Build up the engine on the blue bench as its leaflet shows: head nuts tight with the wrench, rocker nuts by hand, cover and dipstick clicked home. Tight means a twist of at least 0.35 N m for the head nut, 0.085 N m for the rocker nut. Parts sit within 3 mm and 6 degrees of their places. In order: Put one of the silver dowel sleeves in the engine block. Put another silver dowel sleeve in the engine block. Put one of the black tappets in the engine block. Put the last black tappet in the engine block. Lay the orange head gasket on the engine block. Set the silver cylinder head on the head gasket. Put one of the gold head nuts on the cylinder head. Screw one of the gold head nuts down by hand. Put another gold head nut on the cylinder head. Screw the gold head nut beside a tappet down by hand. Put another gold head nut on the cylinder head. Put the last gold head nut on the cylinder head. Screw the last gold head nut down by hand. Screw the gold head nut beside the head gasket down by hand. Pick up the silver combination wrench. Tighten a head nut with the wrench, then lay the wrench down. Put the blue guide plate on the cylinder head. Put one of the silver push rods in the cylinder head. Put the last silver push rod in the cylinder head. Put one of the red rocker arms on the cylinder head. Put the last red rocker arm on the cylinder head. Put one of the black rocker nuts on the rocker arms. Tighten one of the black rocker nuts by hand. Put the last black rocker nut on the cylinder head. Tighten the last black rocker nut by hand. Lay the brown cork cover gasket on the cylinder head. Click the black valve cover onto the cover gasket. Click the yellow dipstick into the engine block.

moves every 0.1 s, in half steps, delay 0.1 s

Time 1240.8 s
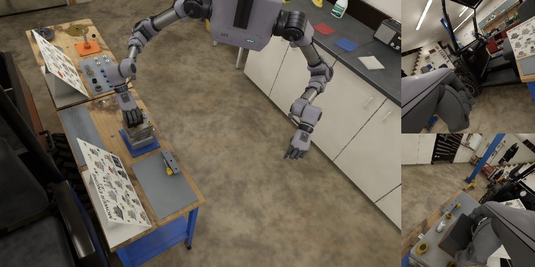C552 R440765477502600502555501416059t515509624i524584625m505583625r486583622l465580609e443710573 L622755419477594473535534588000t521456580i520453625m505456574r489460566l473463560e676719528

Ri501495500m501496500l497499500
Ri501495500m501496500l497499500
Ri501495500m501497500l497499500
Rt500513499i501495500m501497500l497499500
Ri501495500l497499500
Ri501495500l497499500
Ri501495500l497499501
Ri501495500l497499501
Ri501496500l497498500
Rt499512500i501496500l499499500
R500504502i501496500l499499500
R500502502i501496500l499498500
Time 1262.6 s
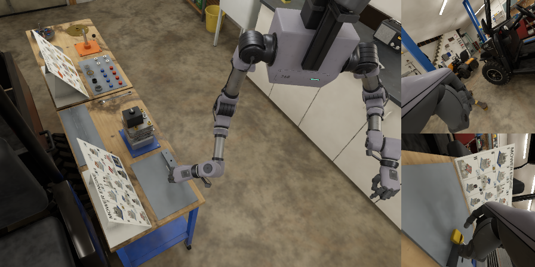C552 R495808418459575551414486451022t515520625i523572626m505544574r489540566l473538560e552742479 L707755375485594468512534593000t521456580i520453625m505456574r489460566l473463560e733719493

R500520502500498500500
R500520502
R500514500
R498508500
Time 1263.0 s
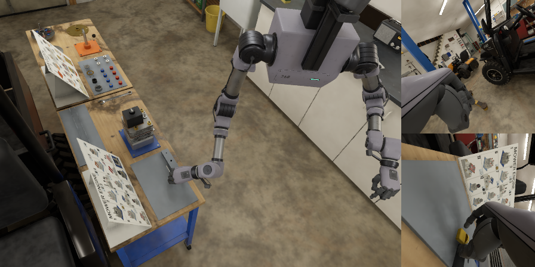C552 R495811418458575551414486450022t515520625i523572626m505544574r489540566l473538560e552742477 L707755375485594468512534593000t521456580i520453625m505456574r489460566l473463560e733719493

hold
R500502500
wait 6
Rt501499499
Rt501502500i500498500
Rt501505500i500495500
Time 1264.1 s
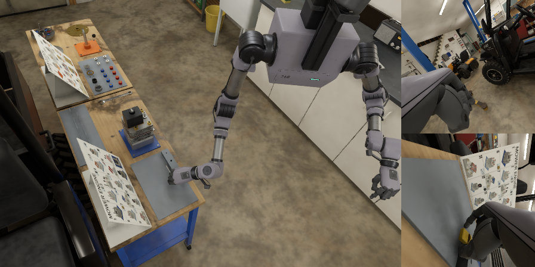C552 R495813418458575551415486450022t515520624i523572626m505544574r489540566l473538560e552742477 L707755375485594468512534593000t521456580i520453625m505456574r489460566l473463560e733719493

Rt500504500i499495500
Rt500505500i499495500
Rt500505500i500495500
hold
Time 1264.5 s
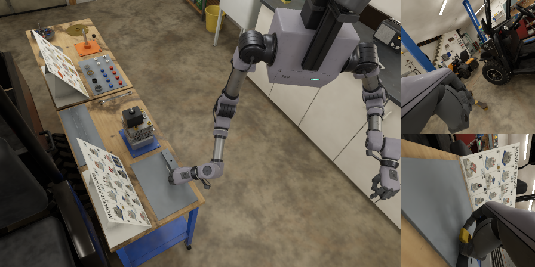C552 R495813418458575551415486450014t515525624i522567626m505544574r489540566l473538560e552742477 L707755375485594468512534593000t521456580i520453625m505456574r489460566l473463560e733719493

Rt500501499
Rt501507498i499491497m500500498r500500499l500500499
Rt502514496i499485495m500500497r500500497l500500497
Rt502515496i499484494m500500497
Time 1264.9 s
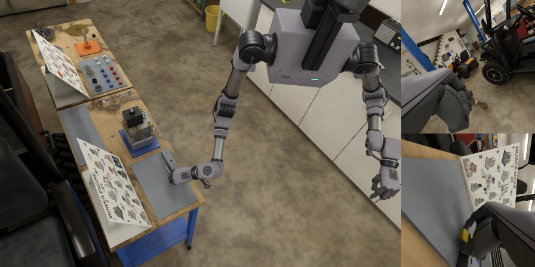C552 R495813418458575551415486450011t515528624i522564625m505544573r489540566l473538559e552742477 L707755375485594468512534593000t521456580i520453625m505456574r489460566l473463560e733719493

Rt502517495i499483494m500500497r500500497
Rm500500497r500500497l500500498
Ri499484494m500500497l500500498
Rm500500497r500500497l500500498
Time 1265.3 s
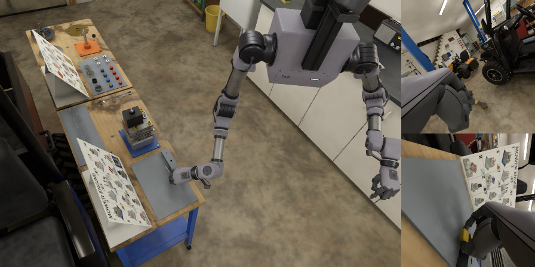C552 R495813418458575551415486450009t513529624i522563625m505544569r489540561l473538556e552742477 L707755375485594468512534593000t521456580i520453625m505456574r489460566l473463560e733719493

Rt504515496i499485495m500500497r500501497l500500498
hold
Rt504514496m500500497r500501497l500501498
hold
Rt503513496i499487495m500501497r500501498l500501498
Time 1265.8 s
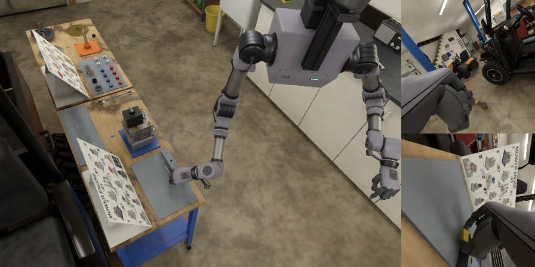C552 R495813418458575551415486450010t514529624i522563625m505544566r488541558l473538554e552742477 L707755375485594468512534593000t521456580i520453625m505456574r489460566l473463560e733719493

Rt503513497
Rr500502499l500501499
Rt503515496i499485495l500501499
Rl500501499
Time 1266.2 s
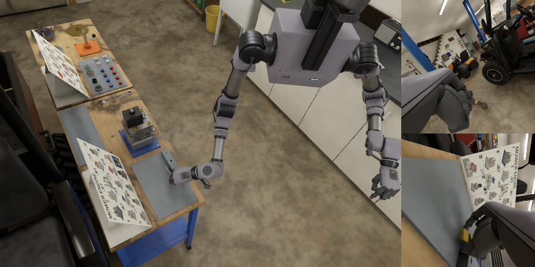C552 R495813418458575551415486450010t514528624i522563625m505545563r488542556l473539552e552742477 L707755375485594468512534593000t521456580i520453625m505456574r489460566l473463560e733719493

hold
R498498500
R498492500
R498486498
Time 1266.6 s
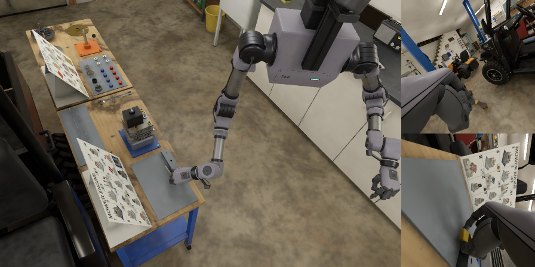C552 R495813418458575551415486450010t514528624i522563625m505545563r488543555l472540551e552742477 L707755375485594468512534593000t521456580i520453625m505456574r489460566l473463560e733719493

R499482496500498500500t504514496i499487495
R501478496
R502478500
R502480500
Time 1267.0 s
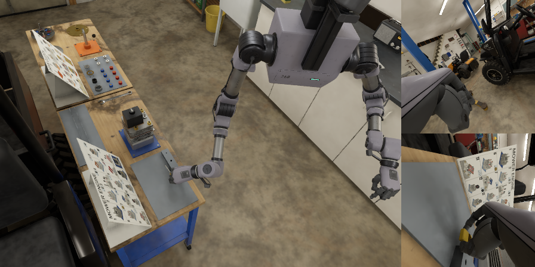C552 R495809417458575550415486449010t515528624i522563625m505545563r488543555l472540551e552742479 L707755375485594468512534593000t521456580i520453625m505456574r489460566l473463560e733719493

R500480498t503516495i499484495
R500484498t503517495i499484494
R500490498
R502494500
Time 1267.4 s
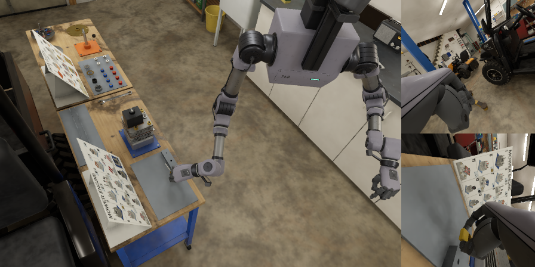C552 R495805417458575550415486449010t515529624i522563625m505545563r488543555l472540551e551742480 L707755375485594468512534593000t521456580i520453625m505456574r489460566l473463560e733719493

Rt503516495
R500500500
hold
hold
hold
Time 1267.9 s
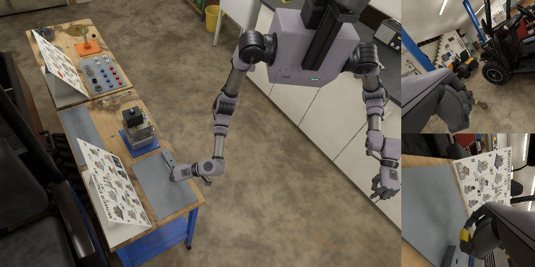C552 R495804417458575550415486449010t515529624i522563625m505545563r488543555l472540551e551742480 L707755375485594468512534593000t521456580i520453625m505456574r489460566l473463560e733719493

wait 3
R507496503497498497500
R516488507492496491500
R525482513488492484500
R532476516485490479500
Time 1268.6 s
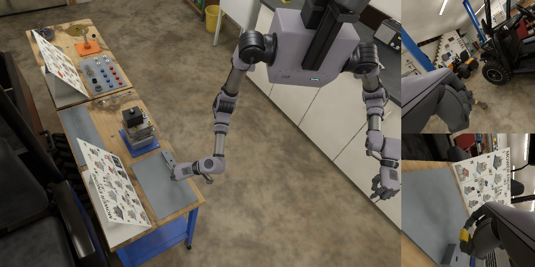C552 R497803418460579547415488448010t515529624i522563625m505545563r488543555l472540551e552742483 L707755375485594468512534593000t521456580i520453625m505456574r489460566l473463560e733719493

R534474517483488477500
R534474517483488477500
R535474519483488477500
R534472517483488477500
